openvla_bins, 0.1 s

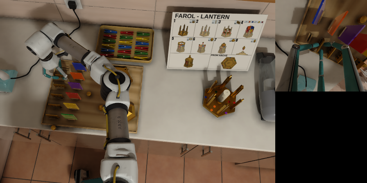R -383 -78 1210, 1 36 93, -9 93 -36, 21, tips 0 -16 200, 15 8 200, -15 9 199. Base. Camera 2041, 0 -36 -93

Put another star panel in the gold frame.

128 128 128 128 128 128 18 128 130 128 126 127 128 130 127 128 128 128 128
